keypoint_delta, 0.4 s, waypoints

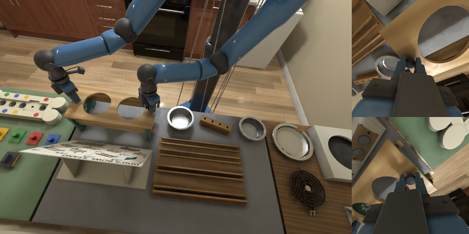R -440 658 479, 0 100 0, -77 0 64, 26. L -73 656 438, -1 100 0, -66 0 75, 26. Base. Camera 833, 7 86 51, 100 -8 0

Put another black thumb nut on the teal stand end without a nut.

R498502501474501513526501489 L498505502527501485479500517 B500500500
